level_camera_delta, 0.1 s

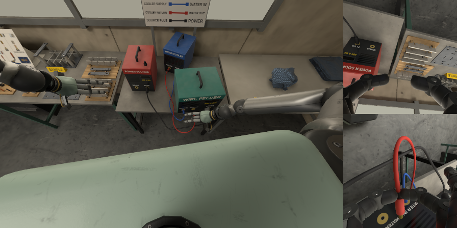R 155 727 308, -59 80 11, -80 -60 -3, 2, tips 0 -12 129, 23 76 146, 0 8 131, -23 76 146. L -440 455 354, -7 87 49, -99 0 -15, 30, tips 0 25 129, 23 -103 129, 0 -23 130, -23 -102 129. Base. Camera 844, 0 90 44, 100 0 0

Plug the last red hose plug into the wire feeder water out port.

R525532522498497506498t500511493i500501500m500484490r500501500 L500500500500500500499t500500500i500500500m500500500r500500500 B500500500
